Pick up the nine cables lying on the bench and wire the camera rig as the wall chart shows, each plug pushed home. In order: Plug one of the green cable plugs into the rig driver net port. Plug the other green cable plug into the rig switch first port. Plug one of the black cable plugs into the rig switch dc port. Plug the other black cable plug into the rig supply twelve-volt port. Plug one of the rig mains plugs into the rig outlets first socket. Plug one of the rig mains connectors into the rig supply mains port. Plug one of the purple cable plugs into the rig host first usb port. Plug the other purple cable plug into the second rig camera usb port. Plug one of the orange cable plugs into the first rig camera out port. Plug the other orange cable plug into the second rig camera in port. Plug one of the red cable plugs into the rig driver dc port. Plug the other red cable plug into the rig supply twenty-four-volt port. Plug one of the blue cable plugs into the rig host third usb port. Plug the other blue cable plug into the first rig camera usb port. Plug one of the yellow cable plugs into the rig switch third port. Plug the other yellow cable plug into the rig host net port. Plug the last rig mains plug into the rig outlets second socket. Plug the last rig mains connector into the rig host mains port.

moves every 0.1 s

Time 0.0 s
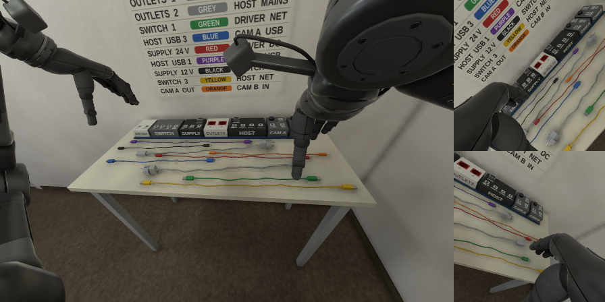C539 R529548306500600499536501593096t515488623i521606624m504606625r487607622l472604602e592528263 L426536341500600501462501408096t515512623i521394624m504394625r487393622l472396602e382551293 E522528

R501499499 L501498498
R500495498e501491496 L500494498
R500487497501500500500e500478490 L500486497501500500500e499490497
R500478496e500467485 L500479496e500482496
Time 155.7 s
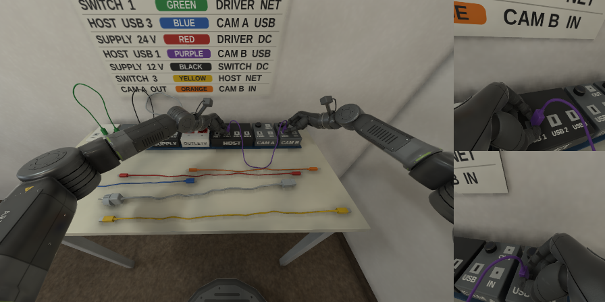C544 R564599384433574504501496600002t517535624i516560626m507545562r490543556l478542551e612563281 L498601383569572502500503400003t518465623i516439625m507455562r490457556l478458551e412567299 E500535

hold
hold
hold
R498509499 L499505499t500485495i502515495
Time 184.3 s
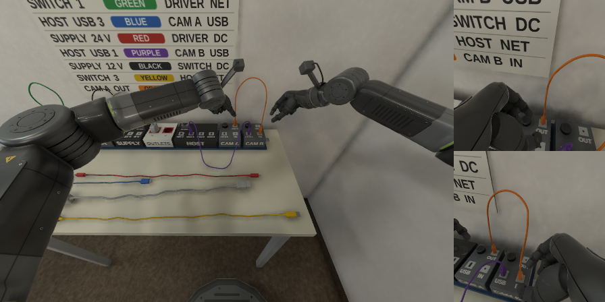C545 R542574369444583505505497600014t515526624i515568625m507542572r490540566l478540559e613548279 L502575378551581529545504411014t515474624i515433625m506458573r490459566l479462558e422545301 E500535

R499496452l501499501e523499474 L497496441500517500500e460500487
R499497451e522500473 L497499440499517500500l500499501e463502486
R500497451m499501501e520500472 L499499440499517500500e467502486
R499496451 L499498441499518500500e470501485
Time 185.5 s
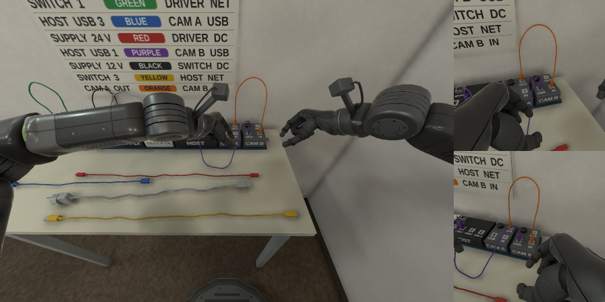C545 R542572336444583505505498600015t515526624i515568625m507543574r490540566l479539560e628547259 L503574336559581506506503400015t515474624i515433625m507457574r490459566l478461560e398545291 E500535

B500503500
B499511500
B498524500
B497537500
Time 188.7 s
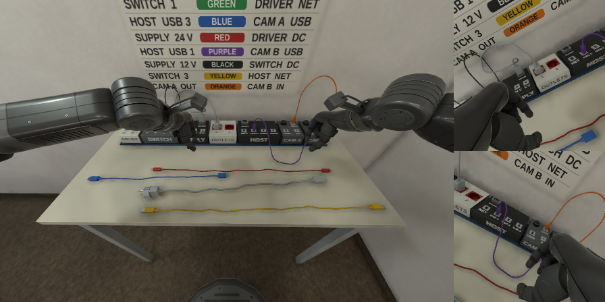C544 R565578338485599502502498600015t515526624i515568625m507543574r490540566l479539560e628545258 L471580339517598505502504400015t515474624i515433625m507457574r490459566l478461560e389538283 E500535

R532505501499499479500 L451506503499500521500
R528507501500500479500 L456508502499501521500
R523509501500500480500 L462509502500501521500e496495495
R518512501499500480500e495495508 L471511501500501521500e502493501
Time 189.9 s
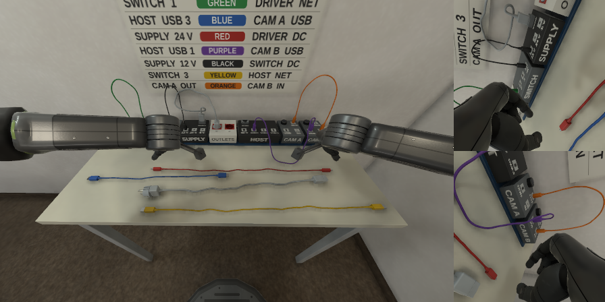C545 R587592339563578499500501600015t515526624i515568625m507543574r490540566l479539560e622544268 L439593341438578503497501400015t515474624i515433625m507457574r490459566l478461560e395534287 E500535

R508519500499499481500 L487518500500501520500
R505524500500499483500 L491523500500501517500
R503529501500500486500 L496529500500500514500
R501528501500500490500 L499528501500500511500
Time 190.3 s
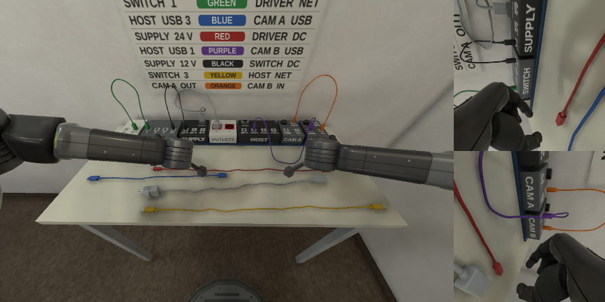C545 R590601340578563499500501600015t515526624i515568625m507543574r490540566l479539560e618547274 L435602341422563503496500400015t515474624i515433625m507457574r490459566l478461560e402537292 E500535

R500521500500500493500 L501522500500500507500
R500511498 L501511499500501503500
hold
hold
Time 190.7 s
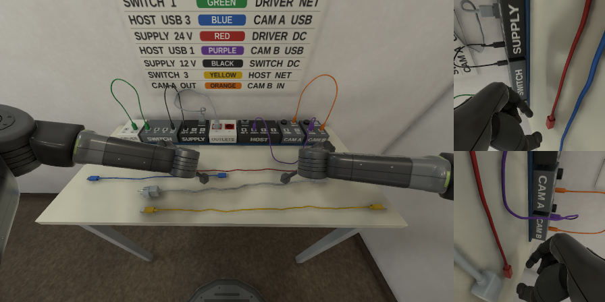C545 R590605340581559499500501600015t515526624i515568625m507543574r490540566l479539560e616550277 L435606341419559504495500400015t515474624i515433625m507457574r490459566l478461560e406541295 E500535

L499499499500500500500
hold
hold
hold
R500499500 L500500499
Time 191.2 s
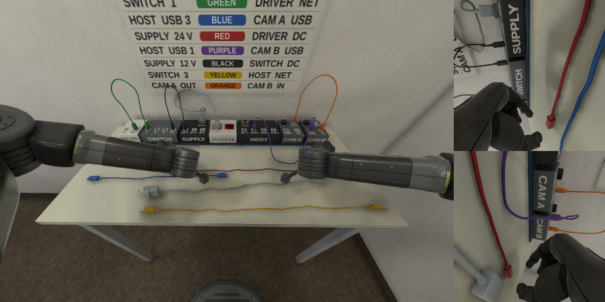C545 R590605340581559499500502600015t515526624i515568625m507543574r490540566l479539560e616550277 L435606341419559504495500400015t515474624i515433625m507457574r490459566l478461560e406541295 E500535

hold
hold
hold
R499501498 L498502500500499500500
R499505498 L498506499500498500500e504502502
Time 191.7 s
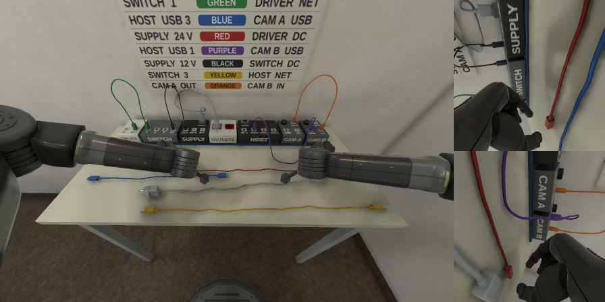C545 R590606340581559499500501600015t515526624i515568625m507543574r490540566l479539560e616550277 L435607342419559503496500400015t515474624i515433625m507457574r490459566l478461560e406541295 E500535

R500509497499499499500 L497511499500498500500
R500511498 L498514499501498500500
R500512498 L499514499
R499512499 L500511499
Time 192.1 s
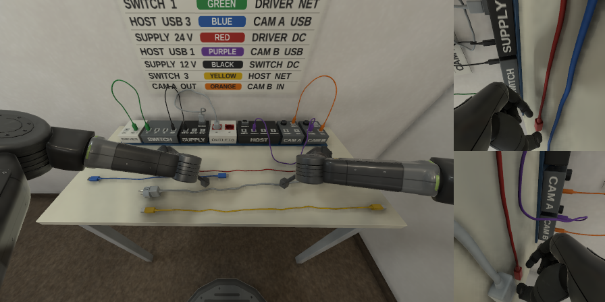C544 R590611339581558499499503600015t515526624i515568625m507543574r490540566l479539560e615552277 L435613342419559502498500400015t515474624i515433625m507457574r490459566l478461560e407544296 E500535

R500510499 L500507499
R500506499 L499505499
R499503499 L499503499
R499501500t502501500 L499501499
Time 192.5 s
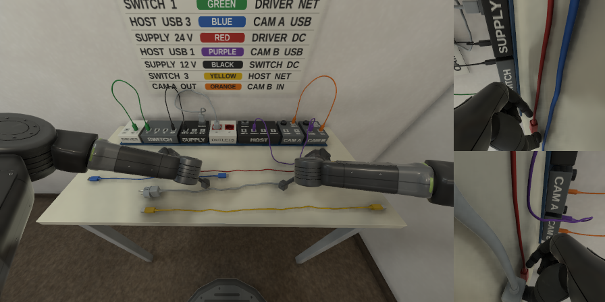C544 R590614340581559499499502600014t513526624i515568625m507543574r490540566l479539560e615554278 L435615342419559502498500400014t514474624i515433625m507457574r490459566l478461560e408546297 E500535

hold
Rt504500500
hold
Rt505500500 Lt502500500
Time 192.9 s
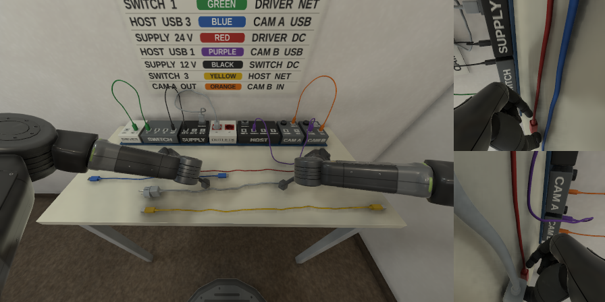C544 R590614340581559499499503600014t513526624i515568625m507543574r490540566l479539560e615554278 L435615342419559502498500400014t514474624i515433625m507457574r490459566l478461560e408546297 E500535

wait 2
Rt506500501 Lt503500500
Rt503504500i500497500 Lt502496500i501505500
Rt502504500 Lt501495500
Rt502505500i500497500 Li501506500
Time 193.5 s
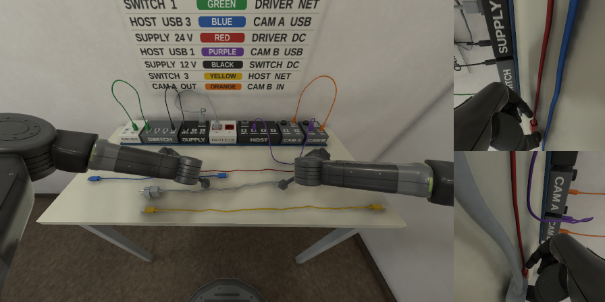C544 R590614340581559499499503600011t513528624i515566625m507543574r490540566l479539560e615554278 L435615342419559502498501400012t514472624i515434626m507457574r490459566l478461560e408546297 E500535

Rt502504500i500496500 Lt501495500i501507500
Rt501503500 Lt501496500i501507500
Rt501504500i500496500 Lt501496500i501508499
Ri500496500 Lt500496500i501509499
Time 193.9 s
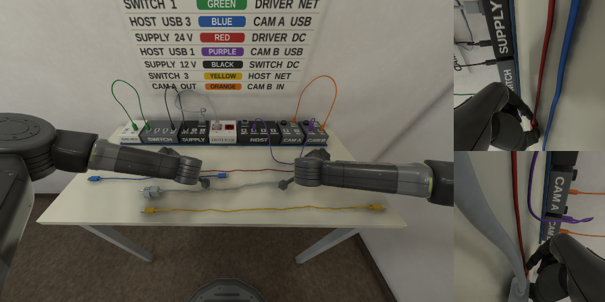C544 R590614340581559499499503600006t514532624i515563625m507543574r490540566l479539560e615554278 L435615342419559502498501400005t515467624i515438627m507456574r490459566l478461560e408546297 E500535

Rt501504500i500496500 Lt500496500i501509499
Rt501504500i501495500 Lt500495500i501508499
Rt501504500i501495500 Lt501498499i501506498
Rt501499500 Lt501493497i502511496m500500498r500500498l501500499
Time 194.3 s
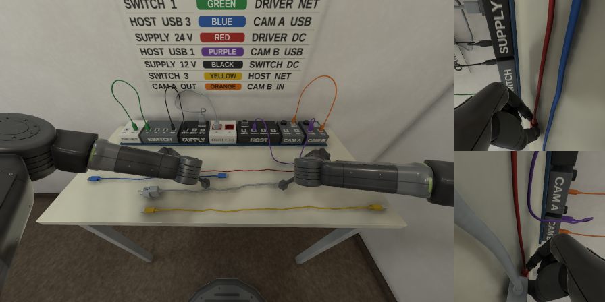C544 R590614340581559500499502600001t514536624i515560626m507543574r490540566l479539560e615554278 L435615342419559502498501400002t515465625i515441627m507456574r490459566l478461560e408546297 E500535

Rt501504499i501494498m500500499r500500499l500500499 Lt502488495i503515494m500500497r500500497l501500497
Rt501509497i501490496m500500497r500500497l500500498 Lt502487496i503516494m500500497
Rt501514495i502487495l501500497 Lt501488496m500500497r500500497l501500497
Rm500500497r500500497 Lm500500497r500500497l501500498
